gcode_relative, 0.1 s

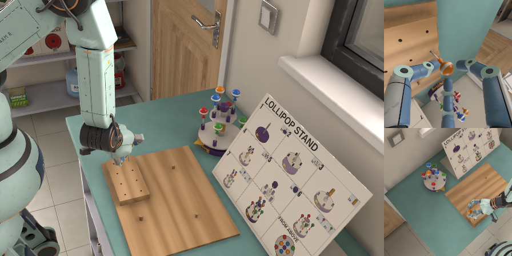R 347 -40 96, 40 58 -71, 42 57 70, 34, tips 0 -25 146, 21 12 146, -22 13 146. Base. Camera 114 -968 911, 34 71 -61, 92 -38 6

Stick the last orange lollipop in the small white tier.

G91 G1 X-0.3 Y0.8 Z-0.9 A0.0 B0.0 C0.0 S34.2
